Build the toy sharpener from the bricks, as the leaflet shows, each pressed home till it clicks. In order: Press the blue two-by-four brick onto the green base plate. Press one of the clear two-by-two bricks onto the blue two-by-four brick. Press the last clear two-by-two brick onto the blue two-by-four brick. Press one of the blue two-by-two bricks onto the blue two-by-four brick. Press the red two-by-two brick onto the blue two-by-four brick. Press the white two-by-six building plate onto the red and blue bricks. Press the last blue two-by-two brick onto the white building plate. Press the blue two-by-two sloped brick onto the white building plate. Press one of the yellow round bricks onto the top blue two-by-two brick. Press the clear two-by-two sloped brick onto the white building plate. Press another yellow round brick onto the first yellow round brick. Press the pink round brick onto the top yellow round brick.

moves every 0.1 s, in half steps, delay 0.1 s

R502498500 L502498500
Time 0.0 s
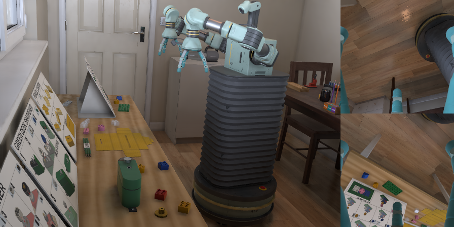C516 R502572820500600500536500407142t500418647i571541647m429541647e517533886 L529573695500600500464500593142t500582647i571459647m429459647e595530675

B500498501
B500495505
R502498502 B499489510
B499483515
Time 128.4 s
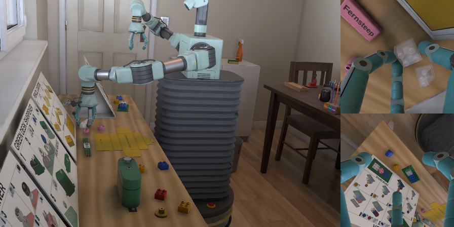C516 R450567822501600499554499416083t500450647i543524647m457525647e481539878 L412644667500600500400500505026t500543646i509495647m491495647e476573640

hold
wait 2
Lt500491500
hold
Lt500491500
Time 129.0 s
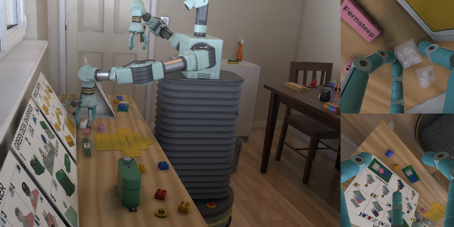C516 R450567823501600499554499416083t500450647i543524647m457525647e481539878 L412644667500600500400500505025t500541647i509495647m491495647e476573640

Lt500489499m500502499
Lt500485498i500503499m500504499
Lt500483497i500505498m500506499
Lt500483495i500508497m500509498
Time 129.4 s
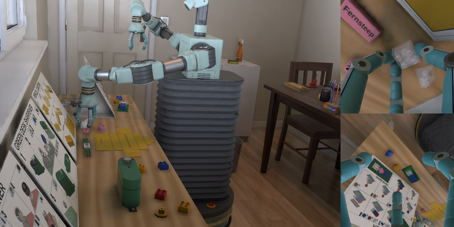C516 R450567823501600499554499416083t500450647i543524647m457525647e481539878 L412644667500600500400500505023t500535648i509492647m491492647e476573640

Li500511497m501512497
Lt500485494i499513496m502513496
hold
hold
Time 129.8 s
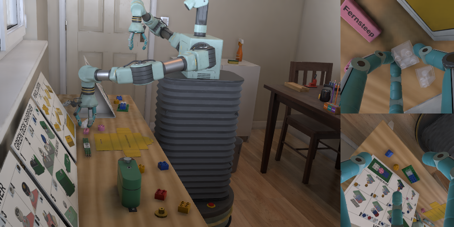C516 R450567823501600499554499416083t500450647i543524647m457525647e481539878 L412644667500600500400500505022t500535648i509493647m491492647e476573640

hold
hold
Lt500499499i501500500m504504500
hold
hold
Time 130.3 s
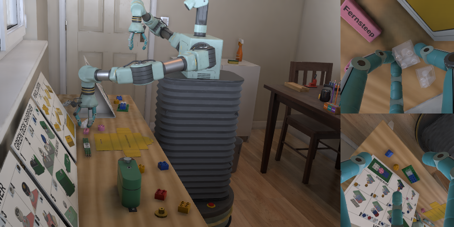C516 R450567823501600499554499416083t500450647i543524647m457525647e481539878 L412644667500600500400500505023t500537647i509494647m492493647e476573640

L504494501t500493498i494504497m504505496
L504492501t500487497i488508493m511509491
L504486499t500483496i484510490m515512488
L504482499i486509491m514511489
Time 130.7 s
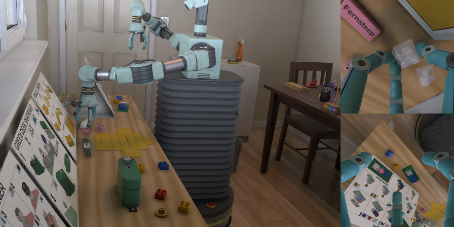C516 R450567823501600499554499416083t500450647i543524647m457525647e481539878 L412644667500600500400500505021t500538647i508495646m495494646e476573640

Lm513511490
Lt500484495
hold
hold
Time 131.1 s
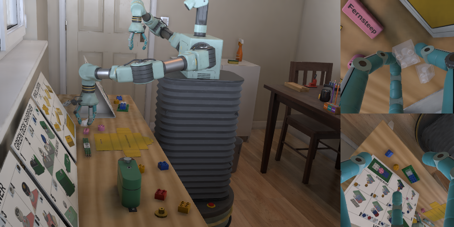C516 R451567823501600499554499416083t500450647i543524647m457525647e481539878 L412642667500600500400500505019t500537647i507495645m495494646e477571639

L506484499
L512470502
L522456504
L535448509
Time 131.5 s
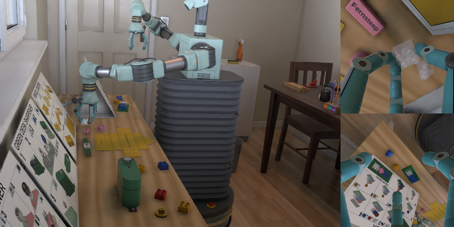C516 R450567822501600499554499416083t500450647i543524647m457525647e481539878 L413639668500600500400500505019t500537647i507495645m495494646e477570639

L556448517
L574452527e529486465
L591462536
L597472544500498500500
